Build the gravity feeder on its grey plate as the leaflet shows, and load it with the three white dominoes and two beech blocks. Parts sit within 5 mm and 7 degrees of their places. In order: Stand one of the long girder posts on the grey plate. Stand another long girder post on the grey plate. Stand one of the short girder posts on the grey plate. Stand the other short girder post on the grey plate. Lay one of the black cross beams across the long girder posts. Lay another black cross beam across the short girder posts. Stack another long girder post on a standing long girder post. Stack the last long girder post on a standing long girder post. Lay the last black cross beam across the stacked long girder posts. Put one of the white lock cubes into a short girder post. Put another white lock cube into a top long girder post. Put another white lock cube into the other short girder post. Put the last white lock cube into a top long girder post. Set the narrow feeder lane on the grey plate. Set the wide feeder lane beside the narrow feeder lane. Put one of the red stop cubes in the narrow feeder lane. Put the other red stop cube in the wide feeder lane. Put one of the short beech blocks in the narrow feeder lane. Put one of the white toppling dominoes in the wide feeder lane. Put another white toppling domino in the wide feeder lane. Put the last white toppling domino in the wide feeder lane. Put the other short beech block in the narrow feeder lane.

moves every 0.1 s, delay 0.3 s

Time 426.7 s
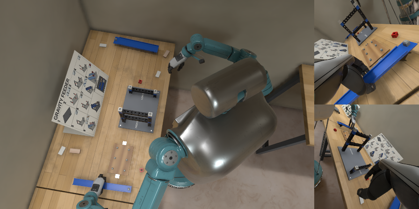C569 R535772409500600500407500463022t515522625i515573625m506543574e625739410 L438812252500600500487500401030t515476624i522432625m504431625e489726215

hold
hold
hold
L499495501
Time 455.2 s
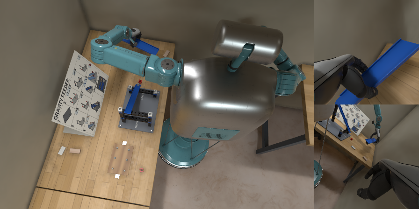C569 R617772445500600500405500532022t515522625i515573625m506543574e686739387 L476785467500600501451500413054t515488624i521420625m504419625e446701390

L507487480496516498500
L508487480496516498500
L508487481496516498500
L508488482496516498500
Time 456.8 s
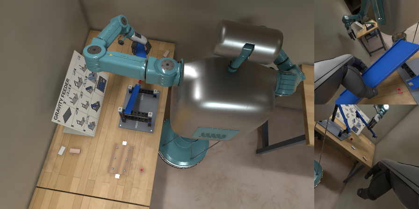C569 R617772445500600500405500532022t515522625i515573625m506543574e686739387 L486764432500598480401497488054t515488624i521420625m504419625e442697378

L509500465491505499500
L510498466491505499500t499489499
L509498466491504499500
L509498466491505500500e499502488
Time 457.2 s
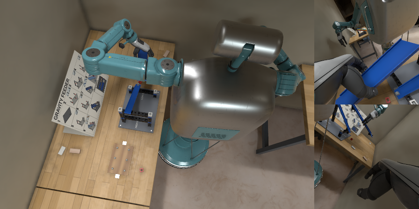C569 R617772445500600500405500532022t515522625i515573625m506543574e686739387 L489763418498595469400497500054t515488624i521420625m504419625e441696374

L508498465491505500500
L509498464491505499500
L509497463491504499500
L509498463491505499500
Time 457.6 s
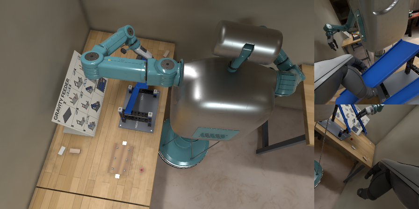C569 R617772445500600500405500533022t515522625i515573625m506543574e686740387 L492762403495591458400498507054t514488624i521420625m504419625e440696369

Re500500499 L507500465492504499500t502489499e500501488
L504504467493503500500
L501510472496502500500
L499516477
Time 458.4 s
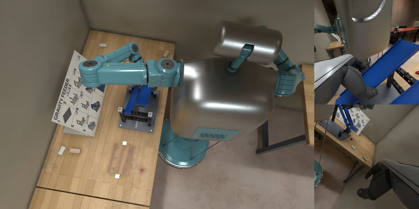C569 R617772445500600500405500532022t515522625i515573625m506543574e686740387 L495766375491582443401501516054t515488624i521420625m504419625e440695359

L500513495
L499513497
L499510499
L500507499
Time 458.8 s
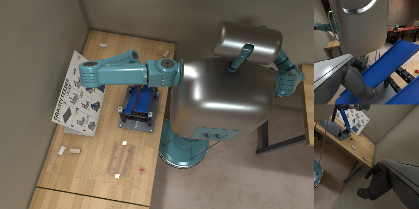C569 R617772445500600500405500532022t515522625i515573625m506543574e686740387 L494772370491582443401501516054t515488624i521420625m504419625e440695358

L500504500
hold
hold
hold
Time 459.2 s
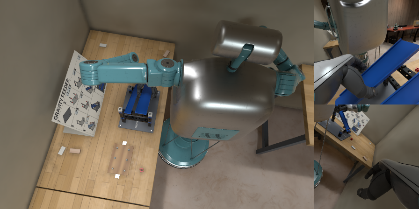C569 R617772445500600500405500532022t515522625i515573625m506543574e686740387 L494776369491582443401501516054t515488624i521420625m504419625e440696360

L500501500
L500503501
L500505501
L501506501
L501507501
L500507501
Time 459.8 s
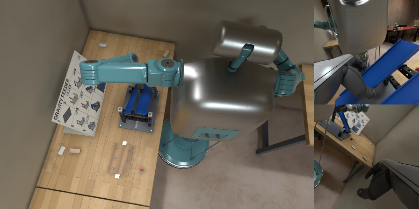C569 R617772445500600500405500533022t515522625i515573625m506543574e686740387 L494777369491582443401501516054t515488624i521420625m504419625e440696361

L500506500499500500500
L500505499
hold
hold
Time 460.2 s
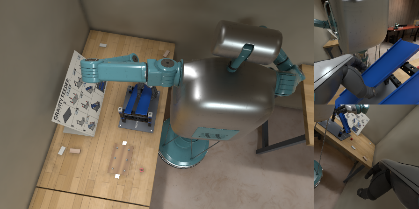C569 R617772445500600500405500533022t515522625i515573625m506543574e686740387 L494780370491582443401501516054t515488624i521420625m504419625e440697363

hold
L501501501501500501500
L501502501501501502500
L501501501501501501500
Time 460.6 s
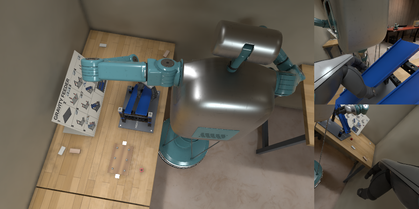C569 R617772445500600500405500532022t515522625i515573625m506543574e686740387 L494781369491581443401501516054t515488624i521420625m504419625e440698365

L500501501
L500502500
L500503499
L500503499
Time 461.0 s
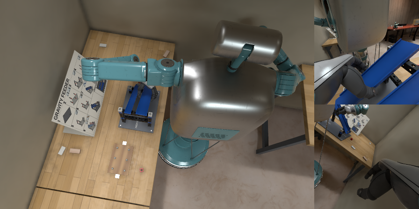C569 R617772445500600500405500533022t515522625i515573625m506543574e686740387 L494782370489582444401499517054t515488624i521420625m504419625e440698365

L500503500
L500503500
L500504500
L500504500
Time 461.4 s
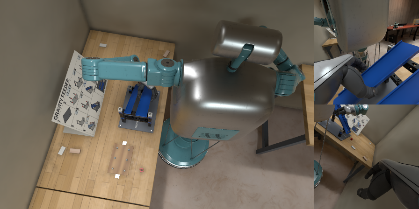C569 R617772445500600500405500532022t515522625i515573625m506543574e686740387 L494783370490582444401499517054t515488624i521420625m504419625e440698366

L500504500
hold
hold
hold
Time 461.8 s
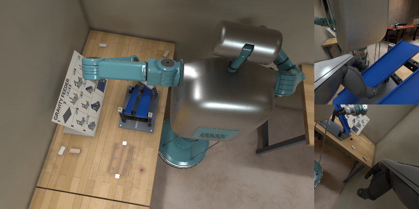C569 R617772445500600500405500533022t515522625i515573625m506543574e686740387 L495784370490582444401499517054t517488624i521420625m504420625e440698367

Lt498490499i499507500m501501500
hold
Lt499495500i500503500m500501500
Lt501500500i501500500m499500500
Lt501501500i501499500m499499500
Lt501502500i500498500m500498500
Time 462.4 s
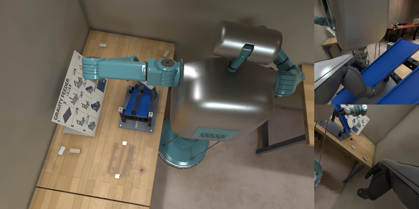C569 R617772445500600500405500532022t515522625i515573625m506543574e686740387 L494785370489582444401499517051t516487624i520421625m505422625e440699367

Lt500502500i500497500m500497500
Lt500502500i500497500m500497500
Lt500506500i500494500m500492500
Lt499505500
Lt499503500i500496500
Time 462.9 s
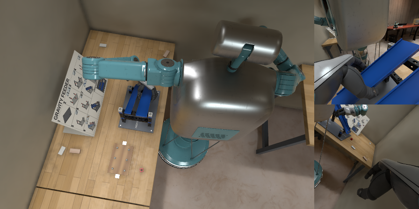C569 R617772445500600500405500532022t515522625i515573625m506543574e686740387 L495785370490582444401499517056t516490624i521418625m504419625e440699367

hold
L500500500501500500500
L500498500502499500500
L501497499503499500500
L501496499504499499500
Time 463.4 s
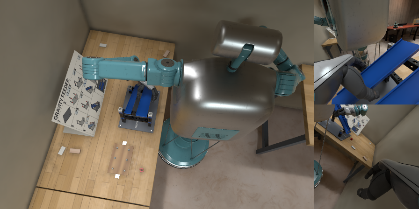C569 R617772445500600500405500533022t515522625i515573625m506543574e686740387 L495785370490582444401499517068t516495624i521412625m504412625e440699367

hold
L500499500502500500500
hold
hold
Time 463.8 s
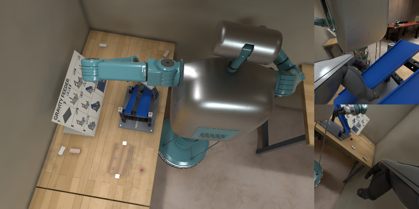C569 R617772445500600500405500532022t515522625i515573625m506543574e686740387 L495784369491584447401499516068t516495624i521412625m504412625e440697364

L499499500t500499500i500501500m500501500
L498499501499500499500t500496500i500502500m500503500
L499499501t500494500i500505500m500505500
Li500505500m500505500
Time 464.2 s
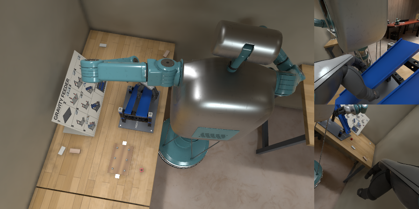C569 R617772445500600500405500533022t515522625i515573625m506543574e686740387 L495784370491585449401499516068t516495624i521412625m504412625e440697363

Lt499495500i500505500m500505500
Lt499496500i500505500m500505500
Lt500501500i500505500m500500501
Lt500497500i500501500m500501500
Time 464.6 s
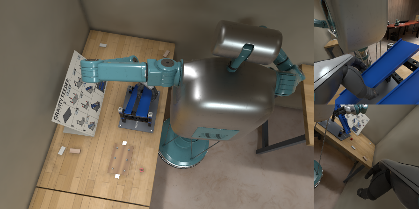C569 R617772445500600500405500532022t515522625i515573625m506543574e686740387 L494783370492585448401500516058t516490624i521416625m504417625e440697363

Lt501492500i500503500
Lt501487499i500505499m500503499
Lt500489499
Lt500489499i500507499m500505499
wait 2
L500499500
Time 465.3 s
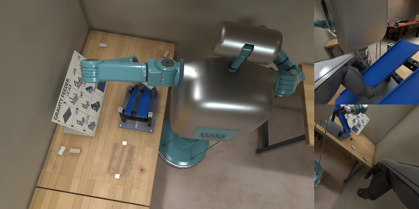C569 R617772445500600500405500532022t515522625i515573625m506543574e686740387 L494783370491585448401500516054t515487624i521419625m504419625e440697363

L499498500
L499497500
L499496500
L500495500
L500495499
L500496499498500500500
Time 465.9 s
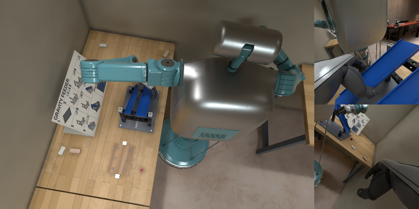C569 R617772445500600500405500533022t515522625i515573625m506543574e686740387 L494782370492585448401500516054t515487624i521419625m504419625e440697362

L499498499496500501500
L499499499496500501500
L499499498497500500500
L500499499498500500500
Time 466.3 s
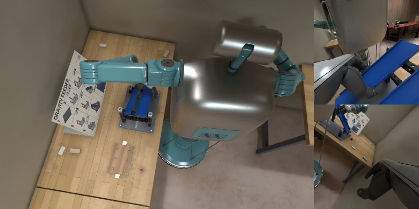C569 R617772445500600500405500532022t515522625i515573625m506543574e686740387 L494781369491584447401500516054t515487624i521419625m504419625e440696361

hold
hold
L500501500500500501500
L501502500
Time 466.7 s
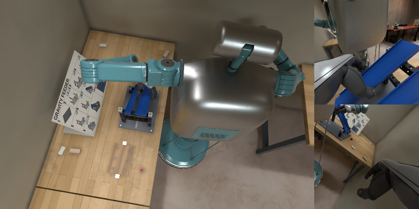C569 R617772445500600500405500532022t515522625i515573625m506543574e686740387 L494780369491582443401500516054t515487624i521419625m504419625e440697363

L502502500500500501500
L502502500500500502500
hold
L500501499
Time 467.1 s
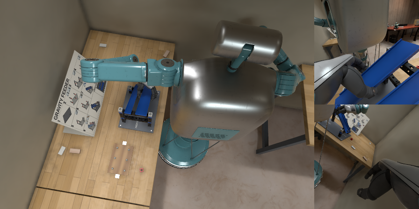C569 R617772445500600500405500532022t515522625i515573625m506543574e686740387 L494781369490582443401499516054t515487624i521419625m504419625e440697363

L500501500
L500502500
L500502501
L500502501t502489499i499507500
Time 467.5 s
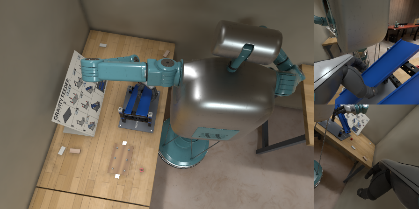C569 R617772445500600500405500532022t515522625i515573625m506543574e686740387 L494782369489582443401497516054t515487624i521419625m504419625e440697364

L500502500
hold
hold
hold
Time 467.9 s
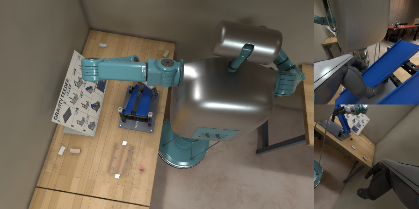C569 R617772445500600500405500533022t515522625i515573625m506543574e686740387 L494782369489582443401497516054t516487624i521419625m504419625e440697365

L500500501500501499500
hold
L500500501499502499500
hold
L500501500500501499500t500489499
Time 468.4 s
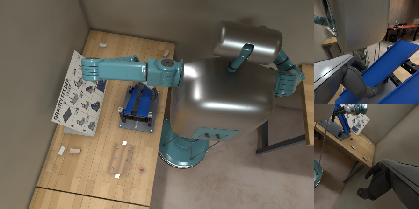C569 R617772445500600500405500533022t515522625i515573625m506543574e686740387 L494783369489582443401498517054t516488624i521419626m504419625e440698365

hold
L500501500
L500501500
L500501500
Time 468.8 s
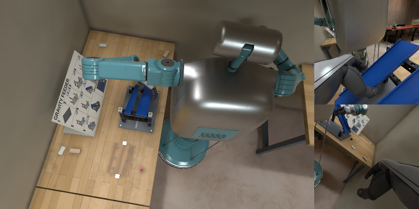C569 R617772445500600500405500532022t515522625i515573625m506543574e686740387 L494783369489582443402499518054t516488624i521419626m504419625e440698366

hold
hold
L500500500
hold
L500501500t499489499i500507499
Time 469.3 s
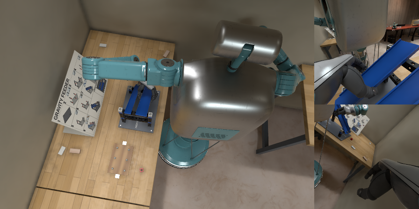C569 R617772445500600500405500533022t515522625i515573625m506543574e686740387 L494784369489582443402499518054t516487624i521419626m504419625e440698367

L500502500
L500503500
hold
L500502500
L500502500
L500502500
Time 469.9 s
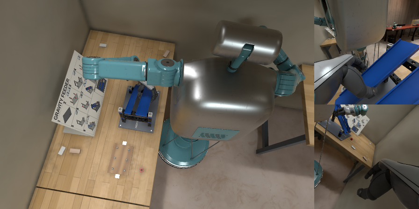C569 R617772445500600500405500532022t515522625i515573625m506543574e686740387 L494785369489582443402499518054t515487624i521419625m504419625e440699367

L500502500
hold
hold
L500501500500500501500t499492499i500505500m500503500
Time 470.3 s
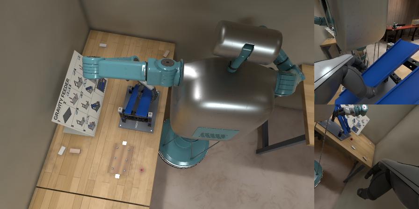C569 R617772445500600500405500532022t515522625i515573625m506543574e686740387 L494785369489582443402499518054t515488624i521419625m504419625e440699368

Lt500497500i500502500m500501500
Lt500501500i500499500m500499500
Lt500501500i500499500
Lt500501500i500498500m500498500
Lt500502500i500497500m500497500
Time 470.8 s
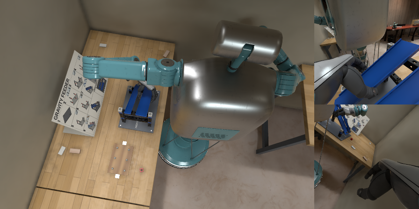C569 R617772445500600500405500533022t515522625i515573625m506543574e686740387 L494785369488581443402499518055t516489624i521419625m504419625e440699368

Lt500505500i500494500m500495500
hold
Li500497500
Lt500501500
hold
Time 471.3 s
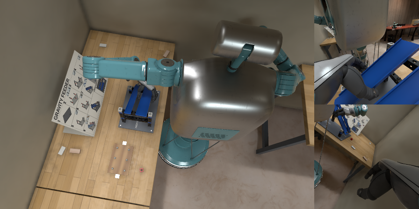C569 R617772445500600500405500532022t515522625i515573625m506543574e686740387 L494786369488581443402499518064t516493624i521414625m504414625e440699368

L500498501
L500496502
L501494504
L501493505
L501493505
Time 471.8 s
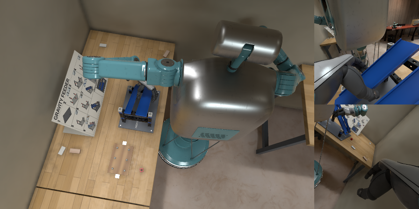C569 R617772445500600500405500532022t515522625i515573625m506543574e686740387 L494785369488581443402499518067t515495624i521412625m504413625e440699368

L501493506t500502500i500498500m500497500
L500490508
L500488510t500502500i500498500m500497500
L500488508t500502500i500498500m500497500
